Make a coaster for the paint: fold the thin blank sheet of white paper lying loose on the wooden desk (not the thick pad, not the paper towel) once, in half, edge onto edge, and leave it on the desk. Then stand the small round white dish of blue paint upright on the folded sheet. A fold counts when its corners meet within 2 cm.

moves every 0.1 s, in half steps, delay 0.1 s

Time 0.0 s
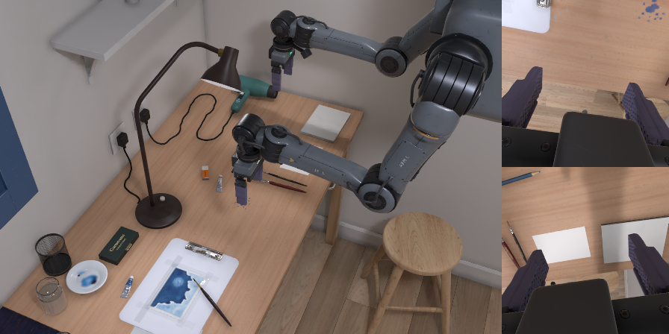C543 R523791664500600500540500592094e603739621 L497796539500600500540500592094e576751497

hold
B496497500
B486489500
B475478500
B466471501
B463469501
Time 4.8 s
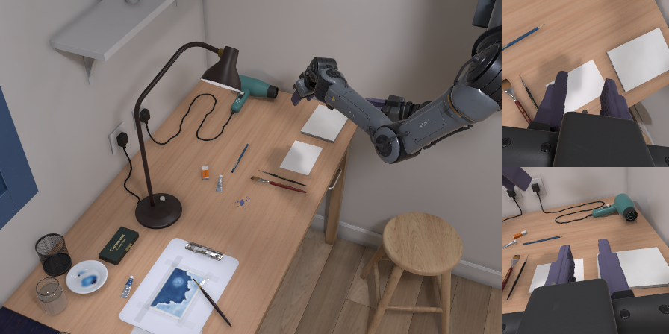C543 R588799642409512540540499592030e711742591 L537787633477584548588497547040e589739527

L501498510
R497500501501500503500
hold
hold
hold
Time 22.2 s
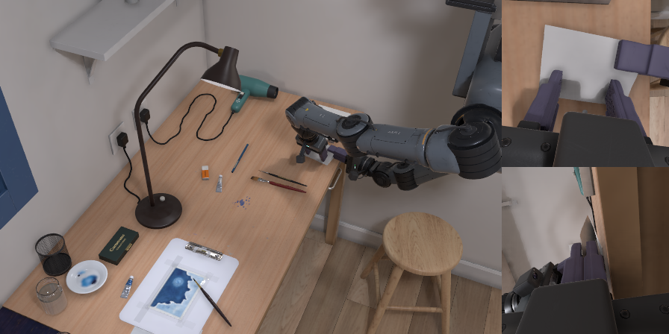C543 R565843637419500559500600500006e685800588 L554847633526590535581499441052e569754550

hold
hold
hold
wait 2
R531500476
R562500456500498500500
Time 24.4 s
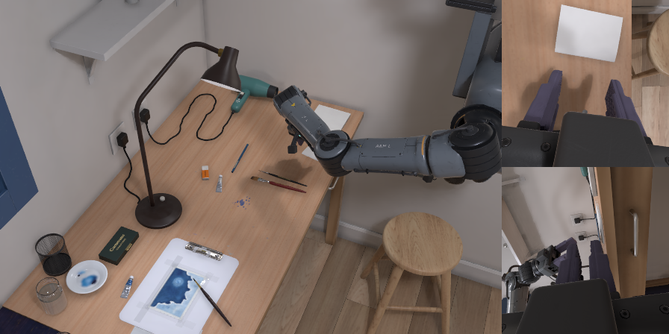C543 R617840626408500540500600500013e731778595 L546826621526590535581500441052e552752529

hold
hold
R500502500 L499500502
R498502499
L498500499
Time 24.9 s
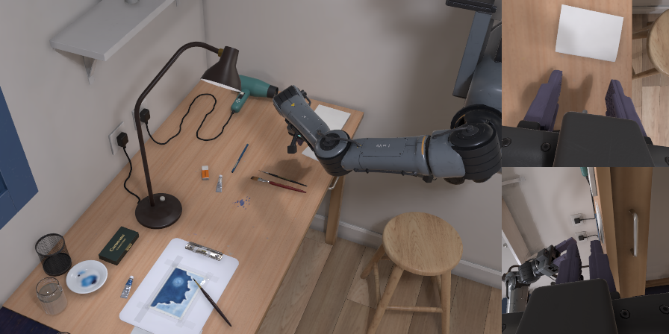C543 R617840626408500540500600500013e731778595 L546826621526590535581500441052e552751529

hold
hold
L479500475501496512467
L458500448502490526500
L449500431502486530500
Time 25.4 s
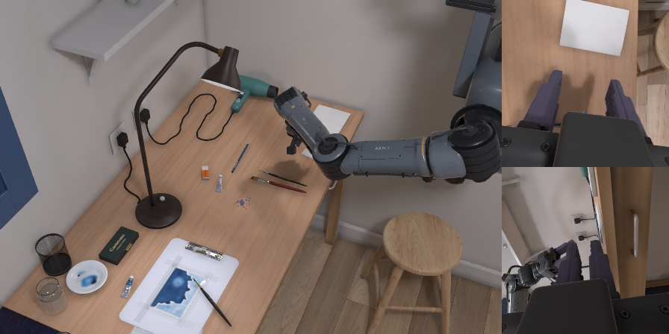C543 R617840627408500540500600500013e731778595 L542826618519591536582506443052e551752526

L449498434502486530500
L450496437503488531500
L450496437503488531500e487498418
L449496434502488530500
L448496433501488532500
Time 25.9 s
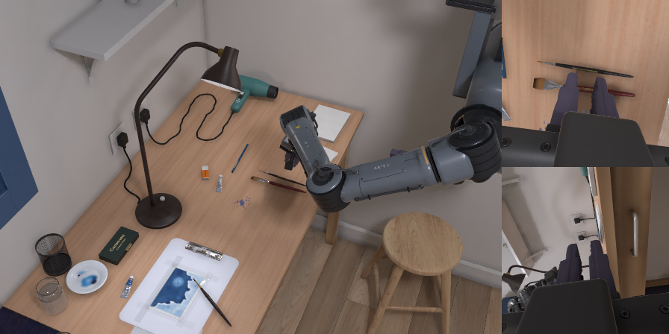C543 R617840626408500540500600500013e731778595 L530825601489592539583530453019e546755501

L449496434502488533500
L451496435503488531500
L448494436502486530500
L447494435502486530500
L449494434503488531500
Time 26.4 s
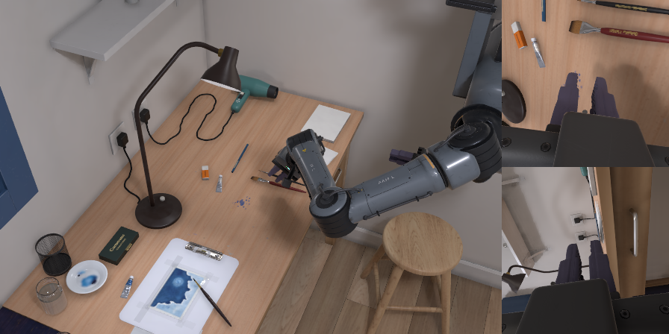C543 R616840626408500540500600500013e731778595 L514823580454581536574557465019e546754481

L450492432502488533500e509482437
L450490432502488533500e507476445
L454490439503488529500e507478454
L473496462502492517500
hold
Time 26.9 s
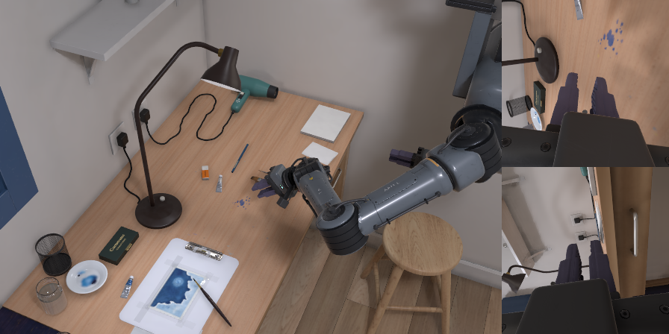C543 R616840626408500540500600500013e731778595 L501821562430564531559577474019e549750464

L499500502
hold
hold
hold
L502500501
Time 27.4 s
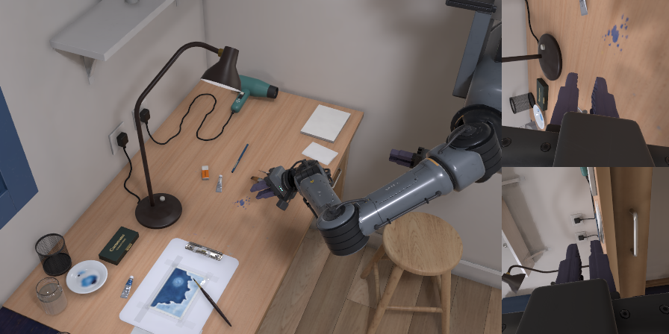C543 R616840626408500540500600500013e731778595 L500821562429563531558577474019e549749463

L504500502
hold
hold
hold
B501503500
B505509500
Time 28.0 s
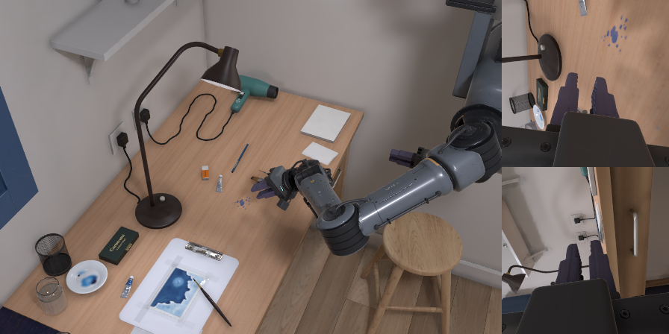C543 R616840626408500540500600500013e731778595 L501821562429563531558577475019e549749463

B510519500
B514529500
B518538500
B522545500
B524551500
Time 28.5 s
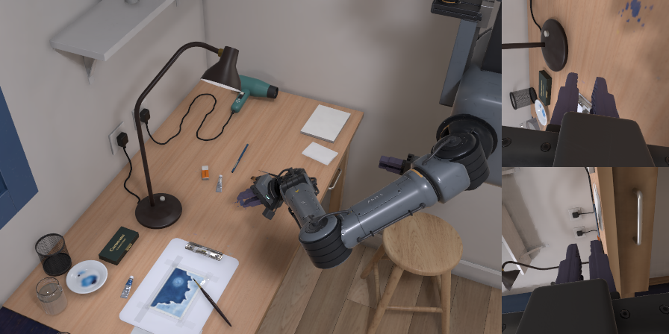C543 R604840616408500540500600500013e720778586 L488821552429563531558577475019e539749454

B526555500
B528557500
B528558500
B527557500
B526554501
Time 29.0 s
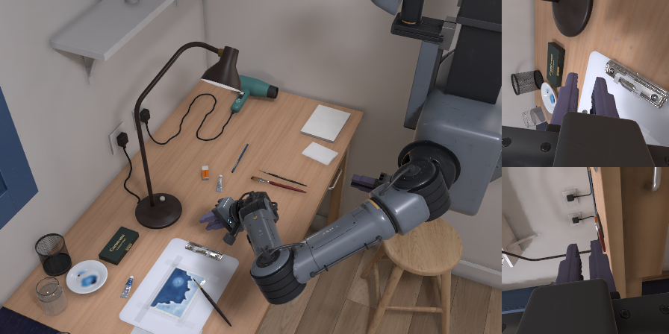C543 R580840595408500540500600500013e694778563 L464821531429563531558577475019e513749432

B524549501
B521543500
B517535500
B513526500
B508517500
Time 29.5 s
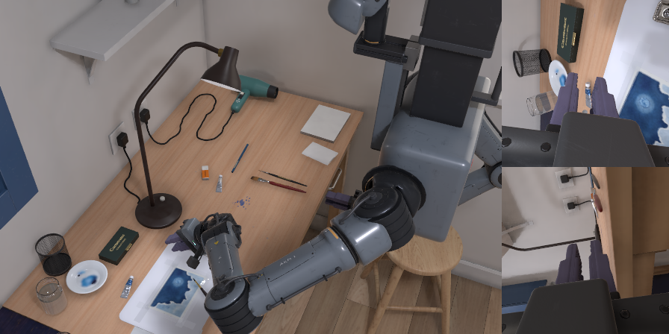C543 R556840574408500540500600500013e672778545 L440821510429563531558578474019e491749413

B504508500
hold
hold
hold
hold
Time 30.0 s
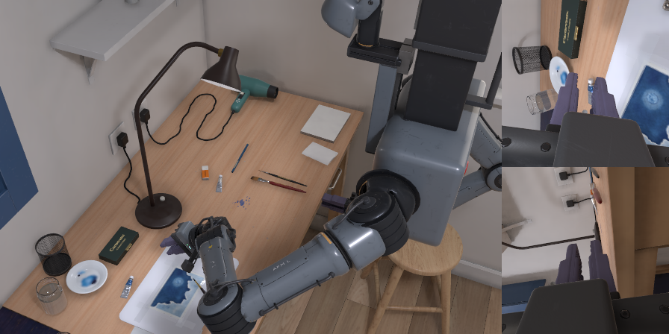C543 R554840573408500540500600500013e668778541 L439821509429563531558577475019e487749410

hold
hold
hold
L474512488
L447524476
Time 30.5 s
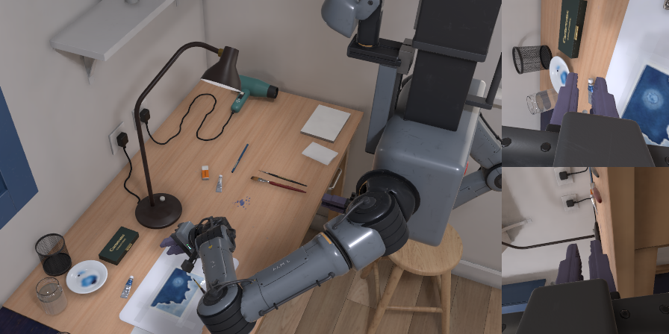C543 R554840573408500540500600500013e668778541 L438821509429563531558577475019e487749410

L433528468
L430530466
L430532465
L430532466
L430532466
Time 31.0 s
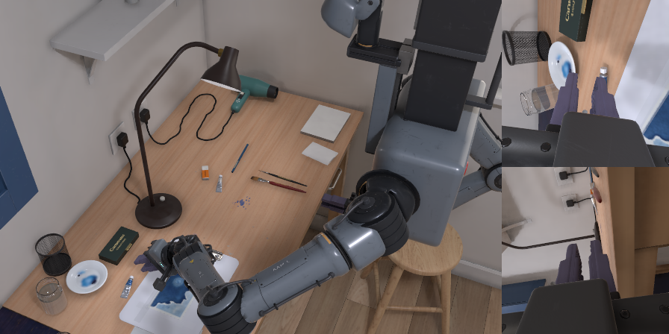C543 R554840573408500540500600500013e668778541 L419830499429563531558577475019e487750409

L429530468e495504518
L437526470e493504521
L448522474e497506519
L472514485
hold
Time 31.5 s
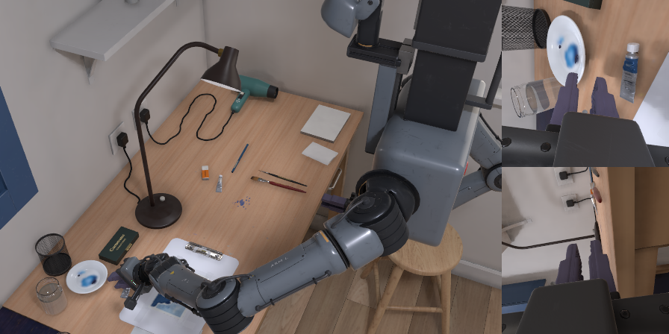C543 R554840573408500540500600500013e668778541 L402837492429563531558577475019e486751414

hold
L500500500
L495502502
L477512513
L459524521
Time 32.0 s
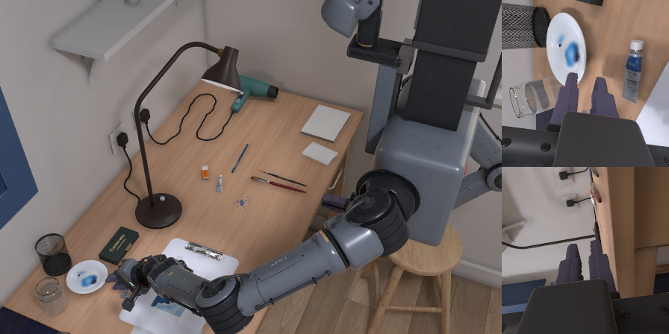C543 R554840572408500540500600500013e668778541 L400838492429563531558577475019e486752415

L458526523
L468522517
L480518507
L486512504
L492506502
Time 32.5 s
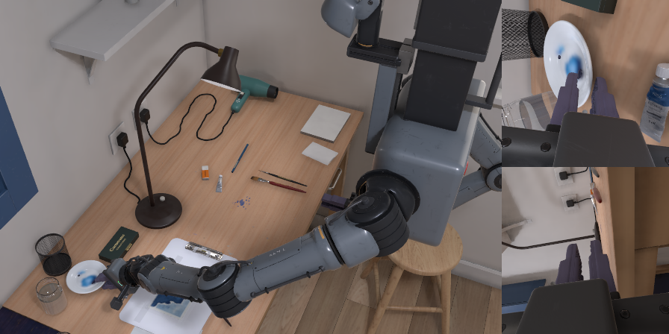C543 R554840573408500540500600500013e668778541 L391844496429563531558577474019e485757429

hold
hold
hold
L500500500500500500481
hold
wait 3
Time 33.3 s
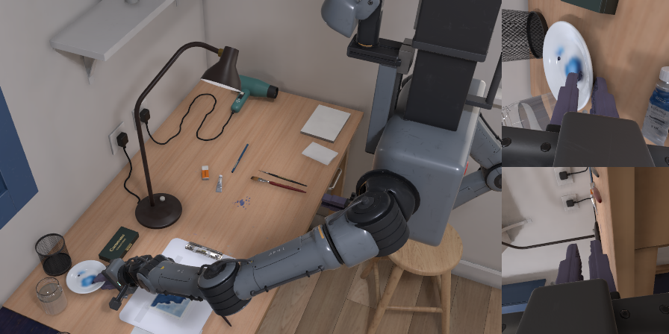C543 R554840573408500540500600500013e668778541 L391845496429563531558577475014e485758431

hold
hold
hold
hold
L518468492
L541440488500500500500
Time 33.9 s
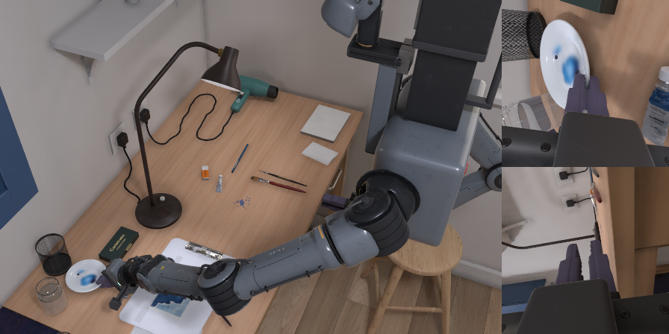C543 R554840573408500540500600500013e668778541 L391844496429564531558577474004e485758431

L565442490499500497500e499458422
L585458503e503466436
L598470512
L594480515
L559490509
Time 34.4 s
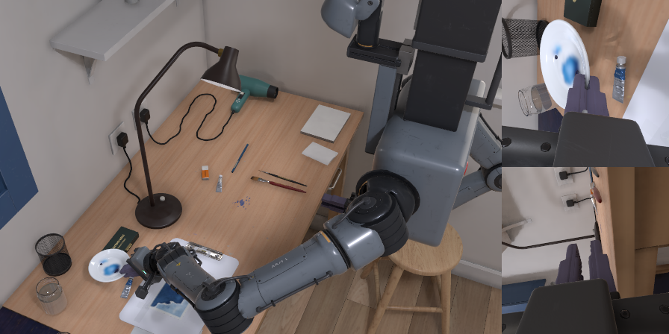C543 R554840573408500540500600500013e668778541 L413831496430564531559577474004e486749412

hold
hold
L500500500
B500499500
B497494500
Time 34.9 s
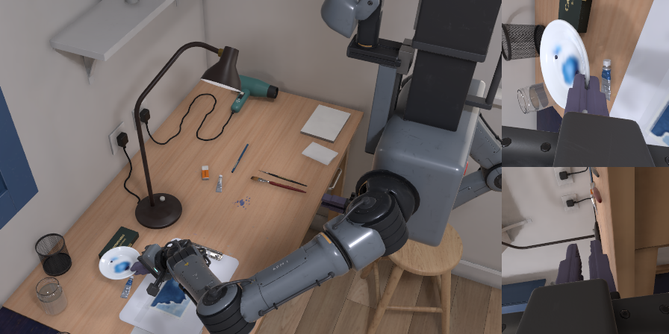C543 R554840573408500540500600500013e668778541 L417830497430564531559576474004e487749409

B493485500
B489475500
B485465500
B481456500
B479449500
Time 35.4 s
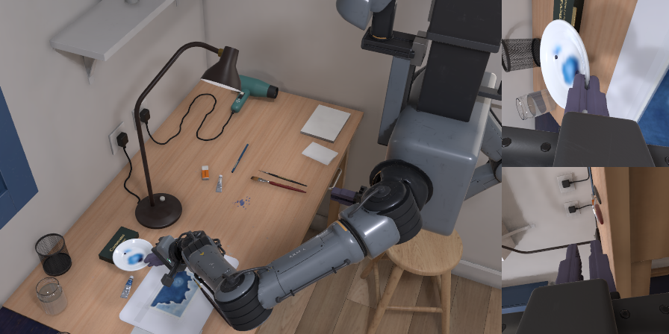C543 R564840582408500540500600500013e677778549 L427830506430565531559576474004e495749417

B477445499
B475443499
B474442500
B475443500
B477445500
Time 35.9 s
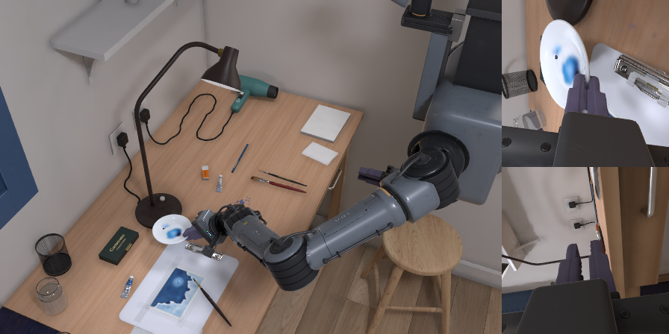C543 R590840606408500540500600500013e701778572 L453831530430565531559576474004e520749440

B479450500
B481457500
B485466499
B489475500
B494485500
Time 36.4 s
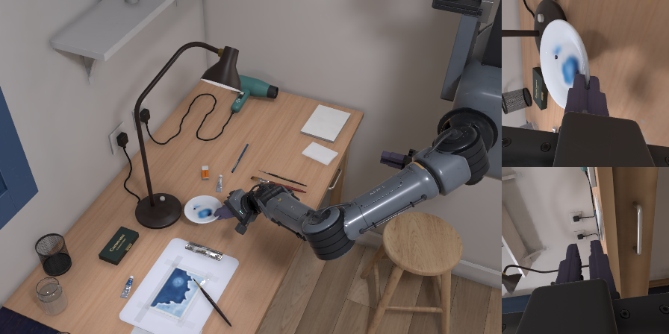C543 R610840624408500540500600500013e722778591 L473831549430565531559576474004e540749459

hold
hold
hold
hold
hold
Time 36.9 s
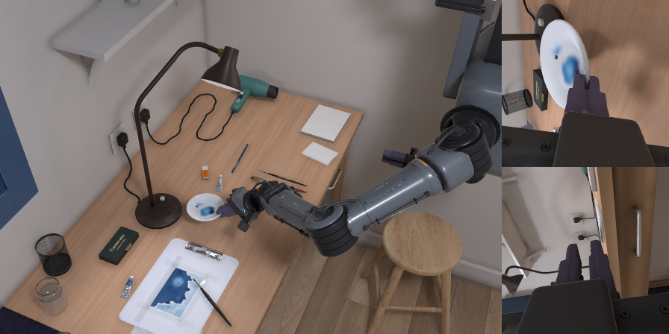C543 R610840625408500540500600500013e725778594 L473830550430564531559576474004e543749462

hold
hold
L504500502
L530500525500504500500
L558500548500506500500
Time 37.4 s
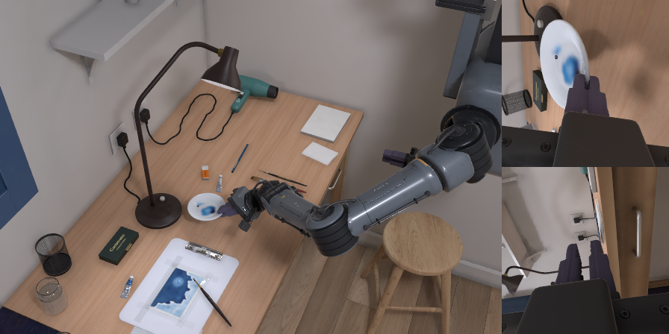C543 R611840626408500540500600500013e725778594 L475831551430565531559576474004e543749462

L574500561500508500500
L580500566500508500500
L580500566500508500500e494514533
L582500567500510500500e493512537
L579500568502510501500e497516539
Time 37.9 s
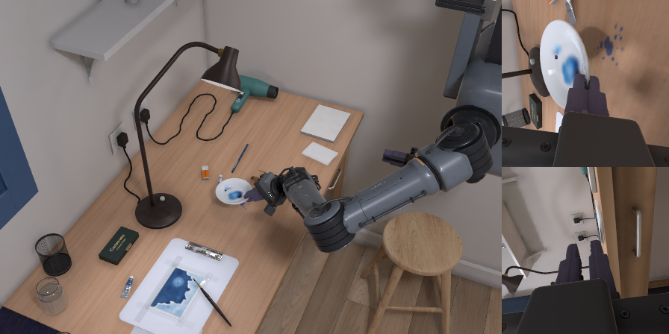C543 R611840626408500540500600500013e725778594 L496831568433565536557576469004e543753468

L580502566502508501500e497518544
L580500566500508500500
L580500566500510500500
L582500567500510500500
L582500567499508502500
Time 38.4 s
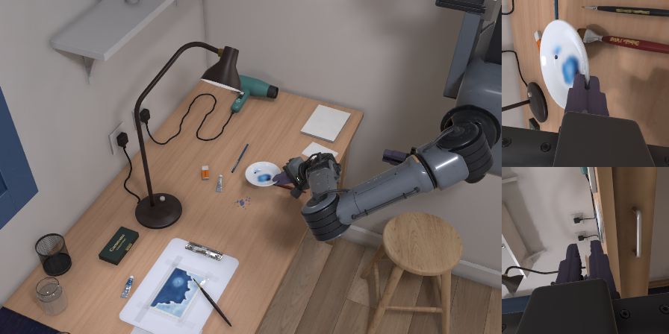C543 R611840626408500540500600500013e725778594 L519831587437565542554576464004e542758481

L582500567502508501500
L580500566502510501500
L580500566500510500500
L580500566500508500500e516516572
L580502566502508501500
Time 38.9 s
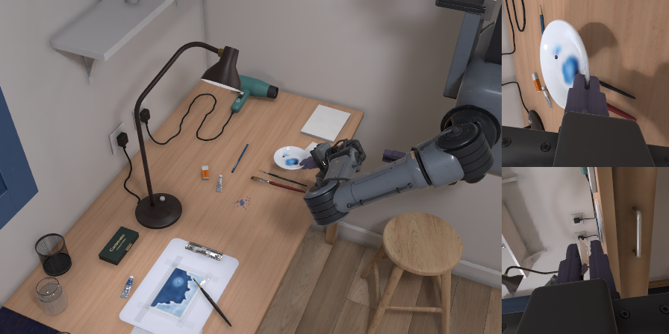C543 R611840626408500540500600500013e725778594 L542831606440565547551576460004e545764498

L579504568502508501500
L575518568500506500500
L568530567
L555534557
L542534543
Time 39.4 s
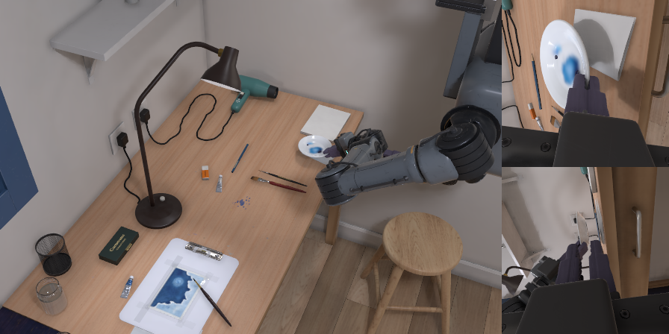C543 R611840626408500540500600500013e725778594 L563836625442564550549577458004e554770519

L523534524
L509530509
L502522501
L498514499
L500508500
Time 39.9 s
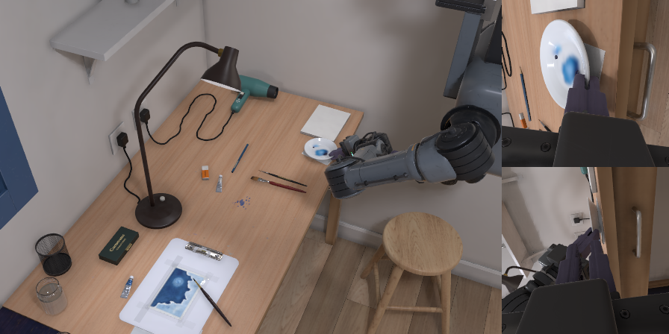C543 R611840626408500540500600500013e725778594 L567844629442564551548577458004e561773528

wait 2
L500500500500500500515
L497500501500500500508
hold
L500500500
hold
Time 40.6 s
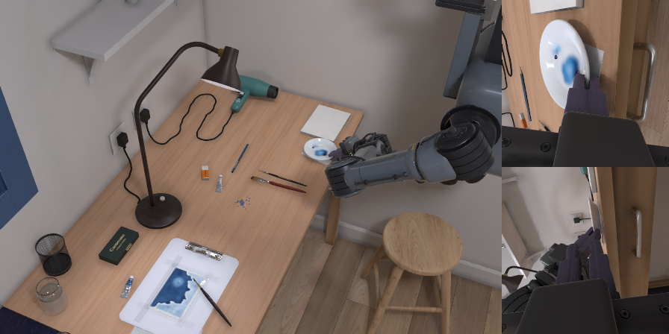C543 R611840626408500540500600500013e725778594 L567845630442564551548577458004e561772528

hold
L500500500
hold
hold
L517480486
L531458472
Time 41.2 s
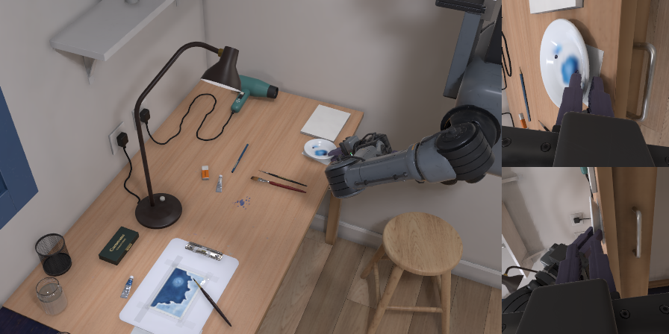C543 R611840626408500540500600500013e725778594 L567845629442564551548577458012e561773528

L532442470
L528430474
L525422479
L524428481
L514458487
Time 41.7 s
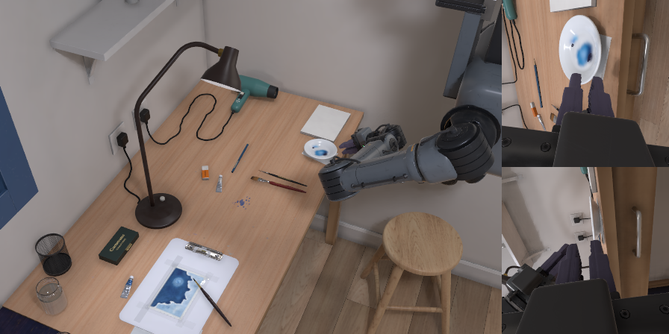C543 R611840626408500540500600500013e725778594 L575828622442564551548577458012e556770523

L504488497
hold
hold
L500500500
hold
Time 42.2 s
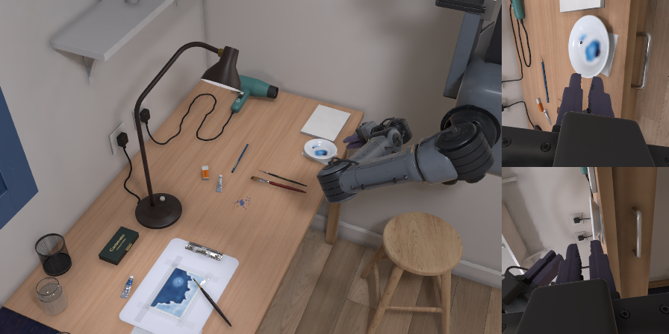C543 R611840626408500540500600500013e725778594 L577822621442564551548577458012e555770522

hold
hold
hold
hold
hold
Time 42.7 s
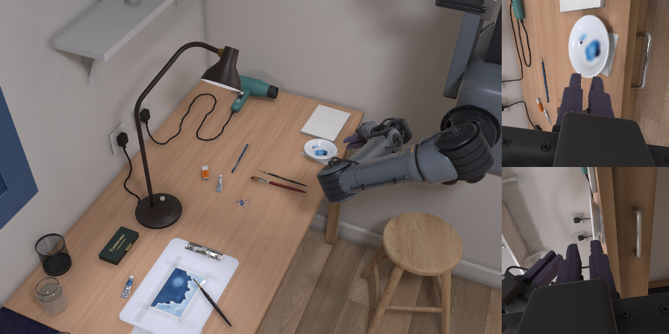C543 R611840626408500540500600500013e725778594 L577822621442564551548577458012e555770522

hold
hold
hold
hold
hold
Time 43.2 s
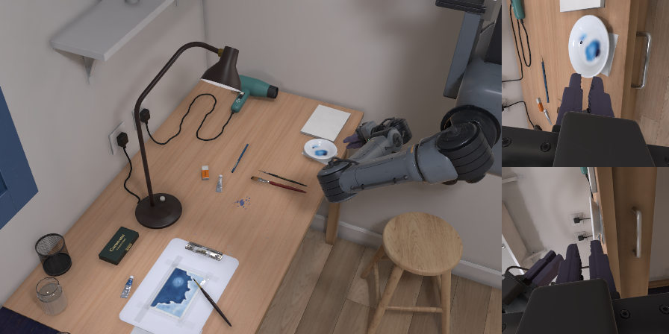C543 R611840626408500540500600500013e725778594 L577822621442564551548577458012e555770522

done
